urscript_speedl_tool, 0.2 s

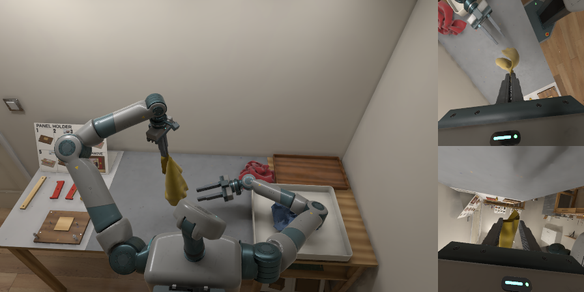R -81 1189 853, -97 22 -14, 14 0 -99, 46. L -225 902 865, 0 100 0, -41 0 -91, 3. Base. Camera 1349, 1 70 71, 100 -2 0

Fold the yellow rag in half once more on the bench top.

speedl(in_tool([-0.031, 0.004, 0.021, -0.31, 0.00, -0.05]), a=5) # right
rq_move(164) # right
speedl(in_tool([0.000, -0.002, -0.003, -0.01, 0.00, 0.62]), a=5) # left
rq_move(243) # left
set_base([0.000, 0.000, 0.00])
